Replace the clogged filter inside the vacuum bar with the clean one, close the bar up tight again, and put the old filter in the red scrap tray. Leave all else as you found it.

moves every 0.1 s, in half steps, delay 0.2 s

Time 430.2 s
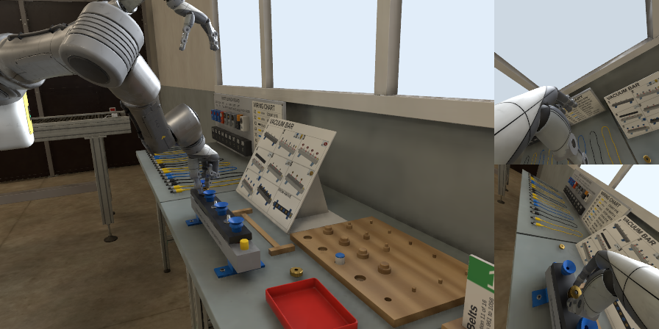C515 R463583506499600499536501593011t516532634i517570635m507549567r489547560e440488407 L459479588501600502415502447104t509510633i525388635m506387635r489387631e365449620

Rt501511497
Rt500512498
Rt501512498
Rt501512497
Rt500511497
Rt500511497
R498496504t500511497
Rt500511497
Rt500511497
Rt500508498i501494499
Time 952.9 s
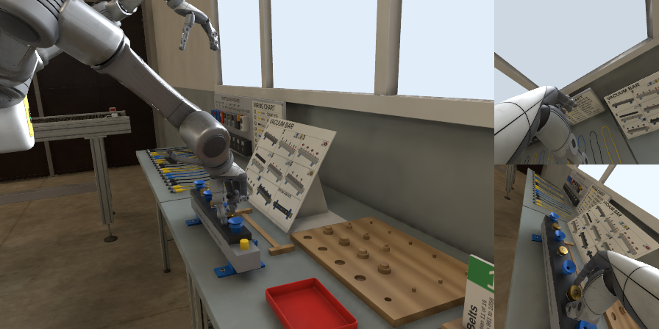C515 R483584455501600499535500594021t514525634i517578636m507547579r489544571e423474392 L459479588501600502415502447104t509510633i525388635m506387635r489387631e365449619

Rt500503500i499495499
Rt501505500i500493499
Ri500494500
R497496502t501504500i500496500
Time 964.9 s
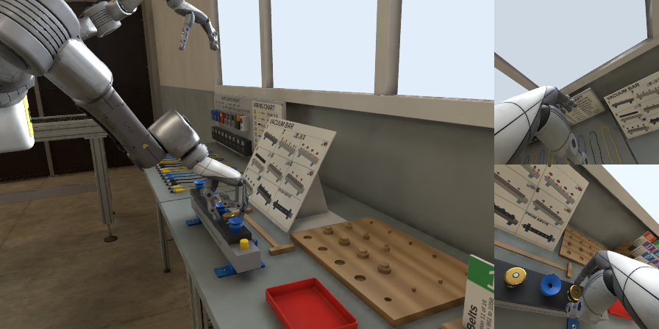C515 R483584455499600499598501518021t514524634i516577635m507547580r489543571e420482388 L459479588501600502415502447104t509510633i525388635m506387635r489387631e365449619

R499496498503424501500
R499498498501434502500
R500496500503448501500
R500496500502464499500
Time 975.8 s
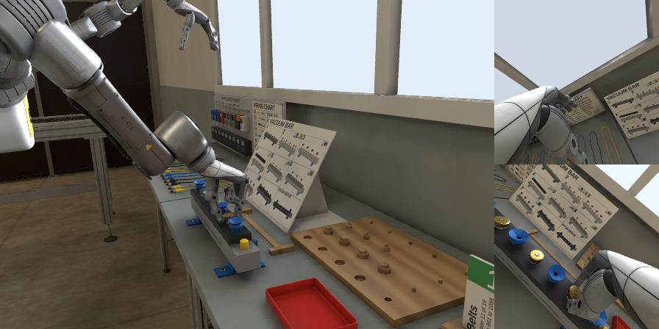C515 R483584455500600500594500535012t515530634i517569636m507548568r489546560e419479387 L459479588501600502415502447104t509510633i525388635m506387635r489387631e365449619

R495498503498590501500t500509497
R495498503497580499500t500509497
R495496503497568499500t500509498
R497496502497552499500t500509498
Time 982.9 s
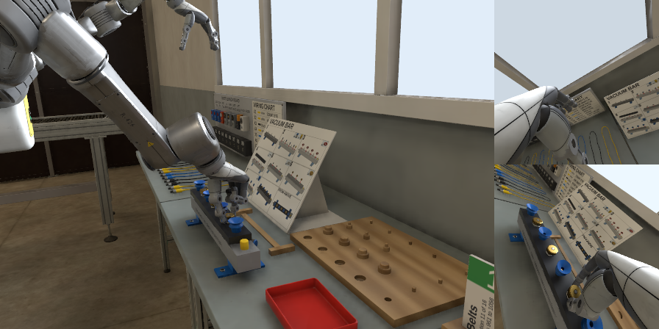C515 R483584455500600498565501576010t516532634i520569635m507548568r489546560e419476388 L460479588501600502415502447104t509510633i525388635m506387635r489387631e365449619

R495498503502526499500t504527490
R494498502502524499500
R494496502501524502500
R495498503501524502500
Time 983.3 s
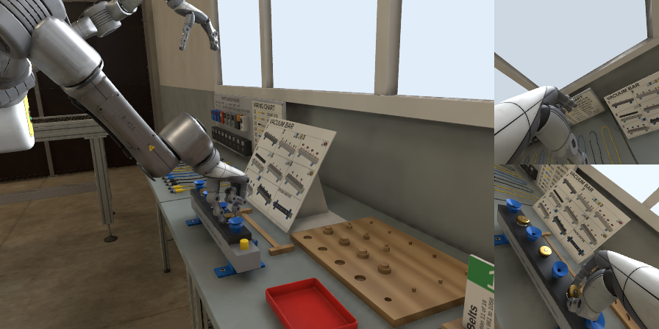C515 R483584455500600499577500563010t516532634i521569635m507548568r489547560e418478387 L459479588501600502415502447104t509510633i525388635m506387635r489387631e365449619

R495498503500524500500
R495498503500524500500
R495498503500526500500
R495498503500526500500
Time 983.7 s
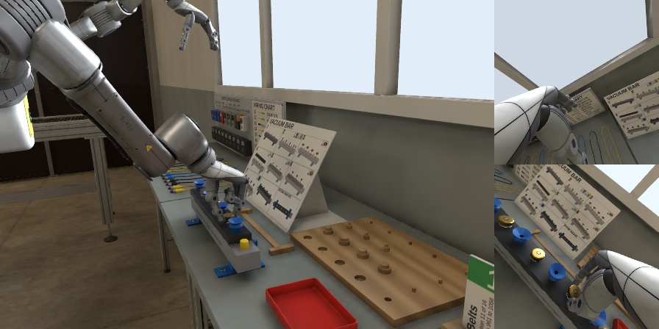C515 R483584455500600499587501549010t516532634i521569635m507548568r489547560e418479387 L459479588501600502415502447104t509510633i525388635m506387635r489387631e365449619

R495498503500524500500
R497498502500518500500
Rt507527490
Rt507527490
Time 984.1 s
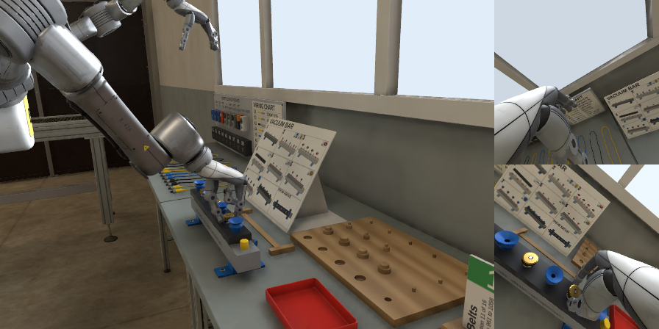C515 R483584455500600500594500534010t516532634i521569635m507548568r489547560e419480387 L459479588501600502415502447104t509510633i525388635m506387635r489387631e365449619

Rt507527490
Rt507527490
R497498502500504500500t508528490
R497496502500510500500t508528490
R495496503498514501500t508528489
R495498503498516501500t509528489
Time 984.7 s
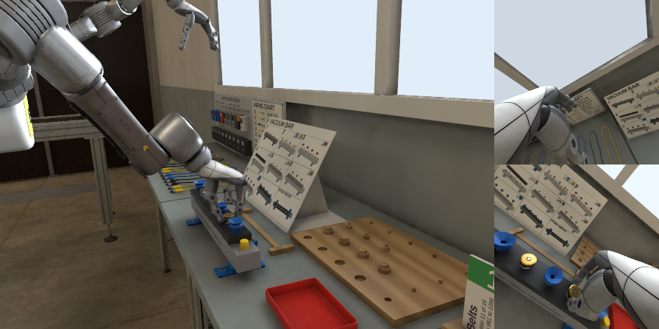C515 R483584455500600500595500532010t516532634i521569635m507548568r489547560e419480387 L459479588501600502415502447104t509510633i525388635m506387635r489387631e365449619

R495496503500516500500t509528489i500474489
R495496503500516500500t509527490
R497496502500512500500t509527490i502474490
Rt509527490i504475491
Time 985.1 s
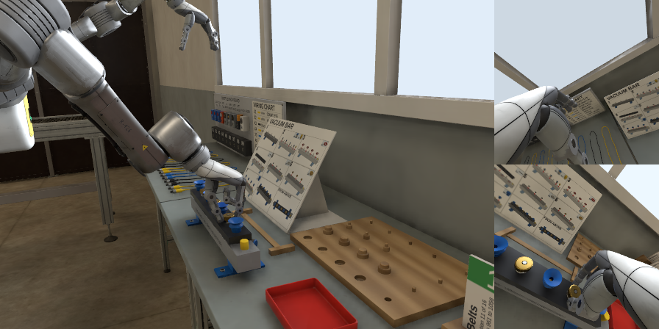C515 R483584455500600500598500521010t516532634i516569635m507548568r489547560e420481387 L459479588501600502415502447104t509510633i525388635m506387635r489387631e365449619

R497496499500502500500t509527490
Rt509527490
Rt509527490
Rt509527490
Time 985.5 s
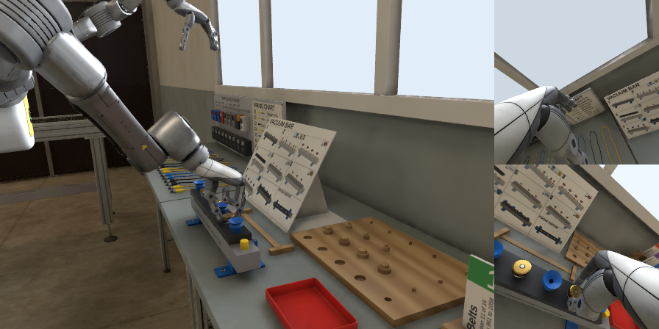C515 R483584455499600500599501517010t516532634i516569635m507548568r489547560e420482387 L459479588501600502415502447104t509510633i525388635m506387635r489387631e365449619

Rt509527490
Rt509527490
Rt509527490
Rt509527490
Rt509527490
Rt509527490
R498494501500502500500t509527490i505474490
R497494499500508500500t509527490
R497494499500514500500t509527490
R498496501500516500500t509527490
R497496502499516498500t509527490i502473489
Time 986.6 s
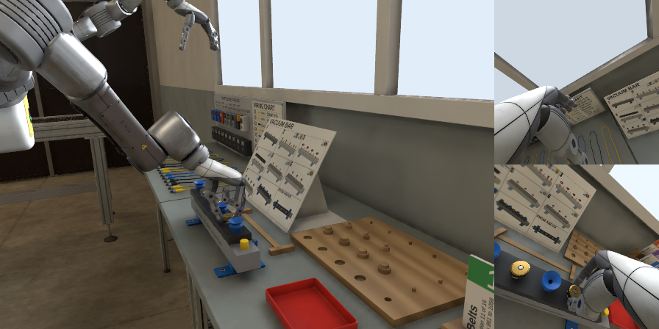C515 R483584455499600500599501511010t516532634i519569635m507548568r489547560e420482387 L459479588501600502415502447104t509510633i525388635m506387635r489387631e365449619

R497496502499516498500t509527490
R498496501498514501500t509527490
Rt510527490i504475490
R497496499500504500500t509528490
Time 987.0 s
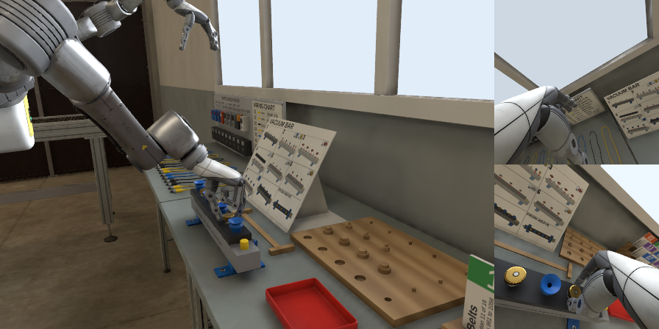C515 R483584455499600500600501501010t516532634i516569635m507548568r489547560e422484388 L459479588501600502415502447104t509510633i525388635m506387635r489387631e365449619

Rt509527490
Rt509527490
Rt509527490
R497496499500506500500t509527490
R497496499500514500500t509527490
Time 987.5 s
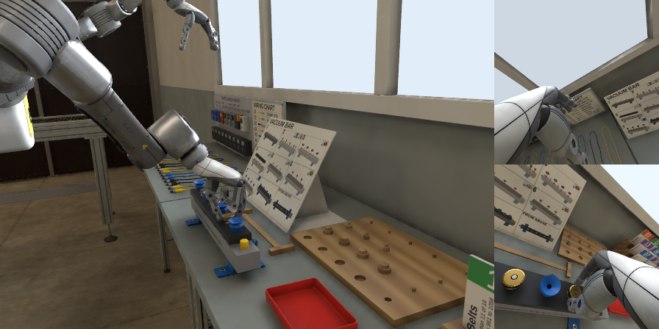C515 R483584455499600500600501499010t516532634i517569635m507548568r489547560e422484388 L459479588501600502415502447104t509510633i525388635m506387635r489387631e365449619

R497496499500516500500t509527490
R497496499499516498500t509527490
R497496499499516498500t509527490
R497496499500516500500t509527490
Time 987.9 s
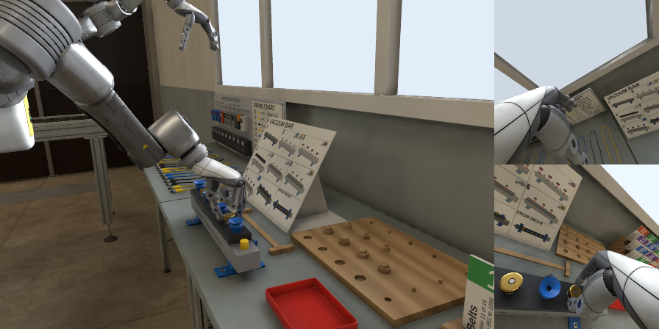C515 R483584455499600500600501491010t516532634i517569635m507548568r489547560e423486389 L459479588501600502415502447104t509510633i525388635m506387635r489387631e365449619

Rt509527490
Rt509527490
Rt509527490
Rt509527490
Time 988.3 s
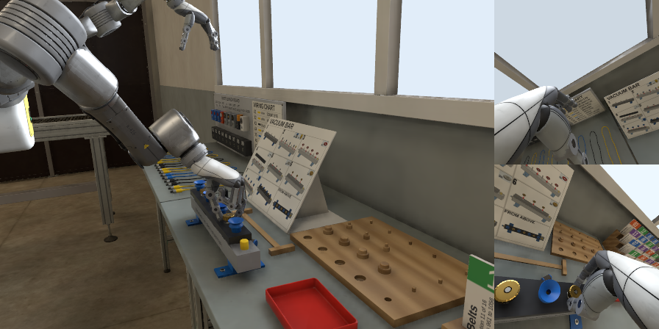C515 R483584455499600500598501482010t516532634i517569635m507548568r489547560e424487389 L459479588501600502415502447104t509510633i525388635m506387635r489387631e365449619

R497496499500502500500t509527490
R497496499500508500500t509527490
R497496499499514498500t509527490
R497496499497516499500t509527490
R497496499498516501500t509527490
R497496499500516500500t509527490
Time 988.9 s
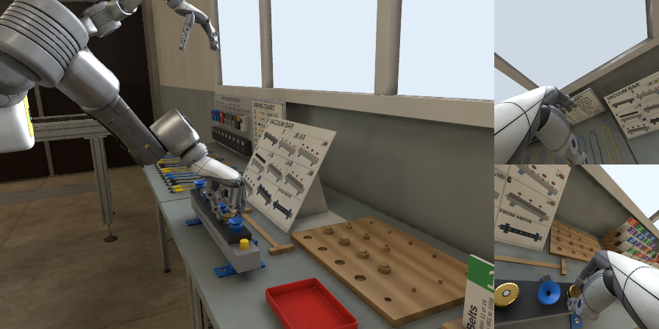C515 R483584455500600500597500476010t516532634i517569635m507548568r489547560e425489390 L459479588501600502415502447104t509510633i525388635m506387635r489387631e365449619

R497496499500514500500t509527490
R497496499500510500500t509527490
Rt509527490
Rt509527490
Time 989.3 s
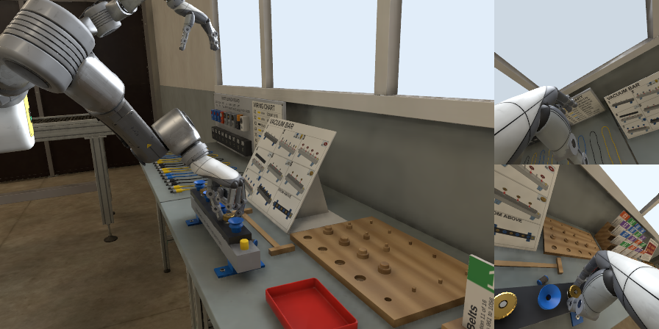C515 R483584455499600500594501466010t516532634i517569635m507548568r489547560e426491391 L459479588501600502415502447104t509510633i525388635m506387635r489387631e365449619

Rt509527490
Rt509527490
R497496499500506500500t509527490
R497496499500514500500t509527490
R498496501500516500500t510527490
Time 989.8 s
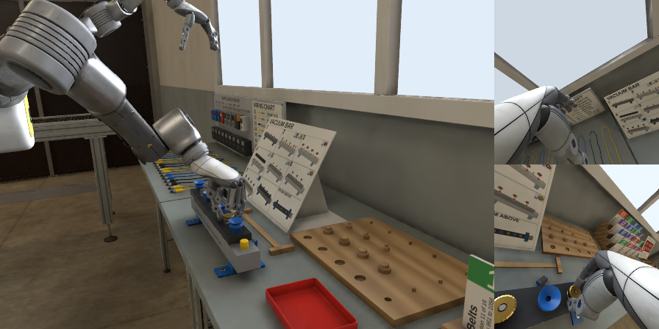C515 R483584455499600500593501464010t516532634i517569635m507548568r489547560e426491391 L459479588501600502415502447104t509510633i525388635m506387635r489387631e365449619

R497496499499516498500t510527490
R497496499499516498500t510527490
R498496501500516500500t510527490
Rt510527490
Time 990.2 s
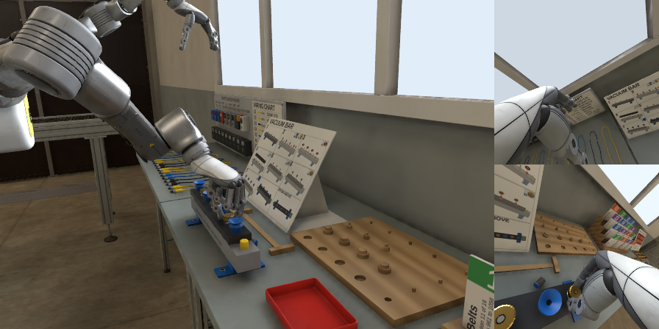C515 R483584455500600500588500453010t516532634i517569635m507548568r489547560e428493392 L459479588501600502415502447104t509510633i525388635m506387635r489387631e365449619

Rt510527490
R497496499t510527490
Rt510527490
Rt507520494i502482494
Rt502506499i500495499
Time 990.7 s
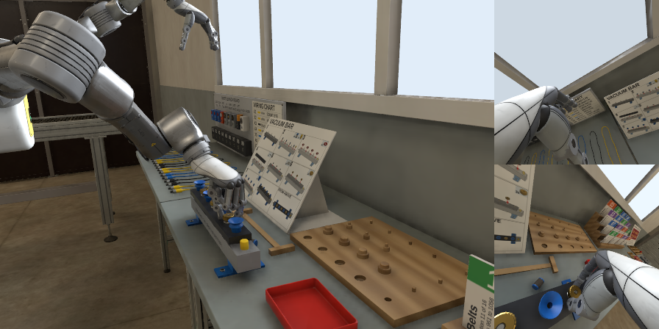C515 R483584455499600500586501450010t516532634i517569635m507548568r489547560e428494393 L459479588501600502415502447104t509510633i525388635m506387635r489387631e365449619

Rt500499500i501500500
Ri501501500
Ri500501500
Rt500500499
Rt500498500i500503500
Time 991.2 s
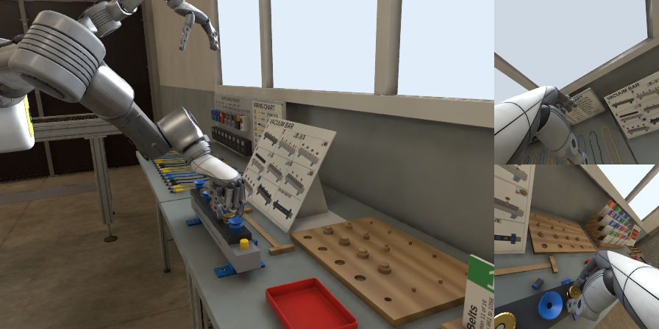C515 R483584455499600500586501450014t515529634i517571635m507548568r489547560e428494393 L459479588501600502415502447104t509510633i525388635m506387635r489387631e365449619

Rt499494500i500506500m500499504r500498504
Rm500499506r500499505
Rt499497500i499503500m500500506r500499506
R497498502500498500500m500500507r500499506
R497498502500486500500m500500506r500499505
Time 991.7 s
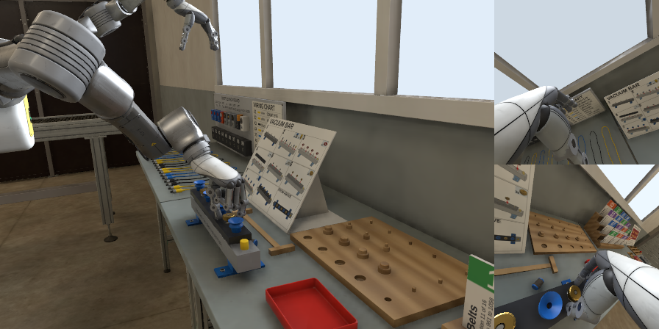C515 R483584455499600500586501450022t514524634i516577635m507547574r489546565e428494393 L459479588501600502415502447104t509510633i525388635m506387635r489387631e365449619

R497498499500470500500m500499504r500498504
R497496499499452498500m499500502
R497498499500438500500
R496496501502426499500
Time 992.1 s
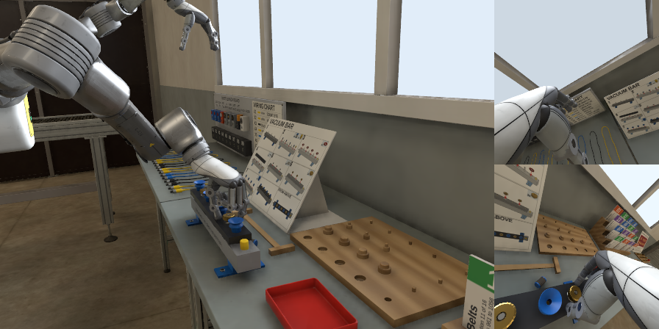C515 R483584455499600499594501467021t514524634i516577635m507547579r489543571e426491391 L459479588501600502415502447104t509510633i525388635m506387635r489387631e365449619

R497496499502418499500m500500501
R496496498502412499500
R496498498503410501500
R496498498501414502500
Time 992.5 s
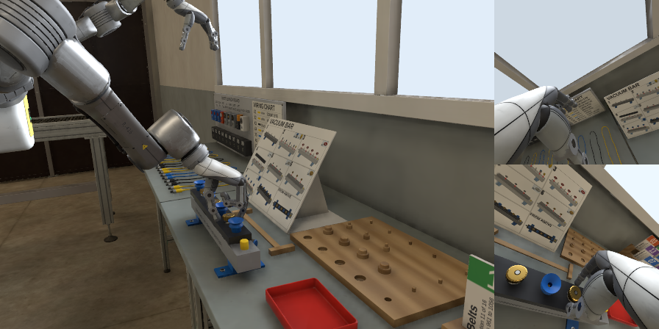C515 R483584455500600498598500522021t514524634i516577635m507547580r489543571e420482387 L459479588501600502415502447104t509510633i525388635m506387635r489387631e365449619

R497496499501422502500
R498496501503440501500
R498494501503458501500
R497496499502470499500
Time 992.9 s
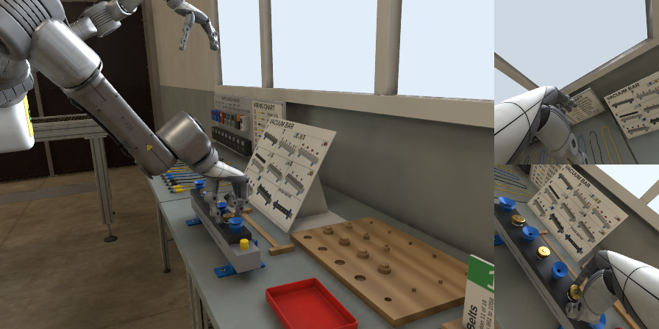C515 R483584455500600498572501569021t514524634i516577635m507547580r489543571e418478387 L459479588501600502415502447104t509510633i525388635m506387635r489387631e365449619

R497496499502474499500
R497498499499476498500
R497498499497476499500
R496500501498474501500e521492520
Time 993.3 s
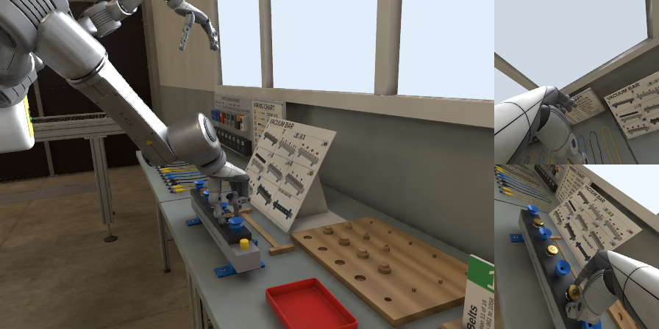C515 R484584454500600500557500582021t514524634i516577635m507547580r489543571e420475389 L459479588501600502415502447104t509510633i525388635m506387635r489387631e365449619

R492498506498474501500
R493496507500482500500
hold
hold
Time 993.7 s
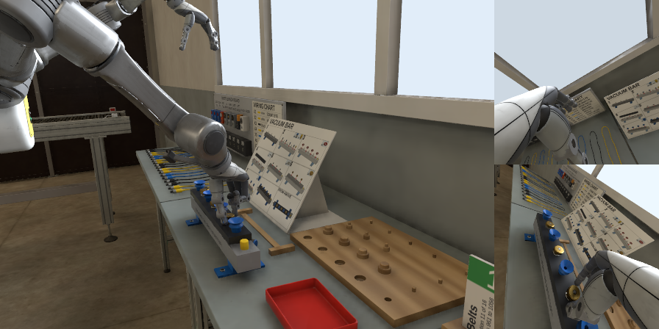C515 R483584455501600500543500590021t514524634i516577635m507547580r489543571e422474391 L460479588501600502415502447104t509510633i525388635m506387635r489387631e365449619

hold
hold
hold
R497498502
hold
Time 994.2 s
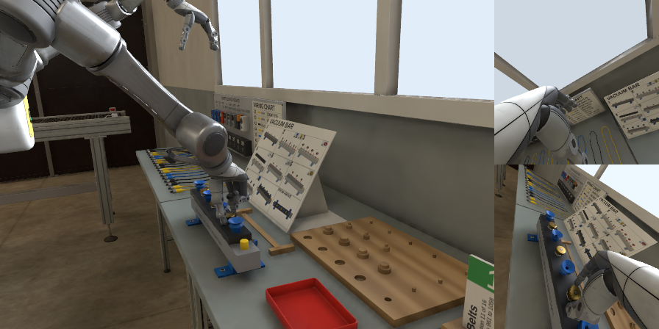C515 R483584455500600500543500590021t514524634i516577635m507547580r489543571e422474391 L459479588501600502415502447104t509510633i525388635m506387635r489387631e365449619

hold
R497498502i500499500
Rt500504500i500495500
hold
Rt501504500i500494500
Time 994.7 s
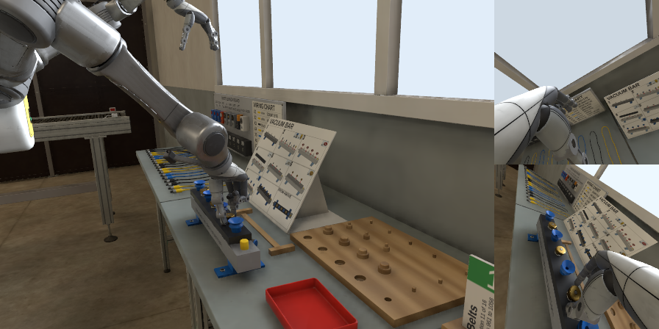C515 R483584455500600500543500590021t514524634i516577636m507547580r489543571e422474391 L459479588501600502415502447104t509510633i525388635m506387635r489387631e365449619

Rt500504500i500494500
Ri500494500
Rt500499500i501494500
Rt500507499i501492498m500500499
